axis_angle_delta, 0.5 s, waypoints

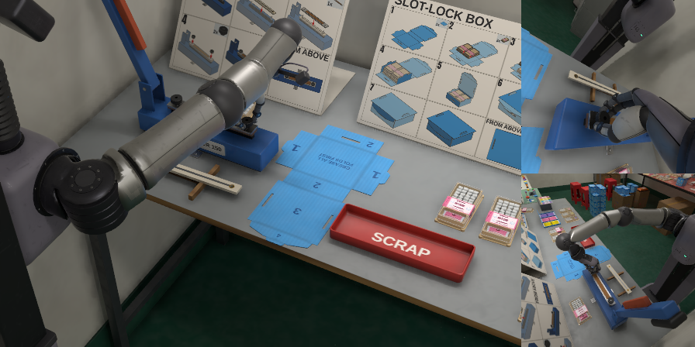R 543 -171 98, 0 0 -100, -83 56 0, 16, tips 14 26 104, 21 54 105, 4 55 105, -9 36 47. Camera -685 -938 1239, 64 39 -67, 49 -87 -3

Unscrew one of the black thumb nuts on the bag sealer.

position: 0.0 0.2 0.3; rotation: 0.00 0.02 1.00 9.3; gripper: 0.2; thumb: 0.0 3.0 -1.5; index: -0.4 -1.6 -0.6; middle: 0.0 -1.6 -0.8; ring: 0.0 0.0 0.0
